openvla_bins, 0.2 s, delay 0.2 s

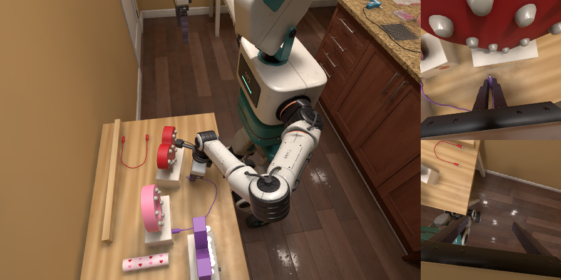R -122 -476 1066, -1 59 80, -25 -78 57, 128. L -70 148 979, -23 56 80, 10 -80 59, 12. Base. Camera 927, 1 -59 -80

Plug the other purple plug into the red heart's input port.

128 128 128 128 128 128 255 128 128 128 128 128 128 0 128 128 128
